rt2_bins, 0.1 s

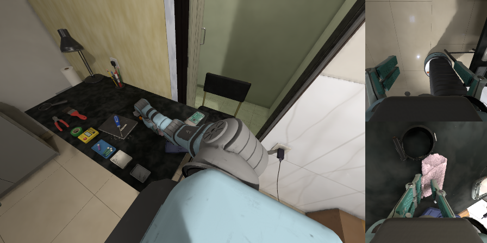R 435 -422 22, -12 -20 -97, -50 -83 23, 21. L 553 212 229, 0 0 -100, 0 -100 0, 120. Camera 59 -68 668, 33 -57 -75, -87 -50 0

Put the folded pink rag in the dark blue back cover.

0 129 129 127 128 128 128 221 128 128 128 128 128 128 0
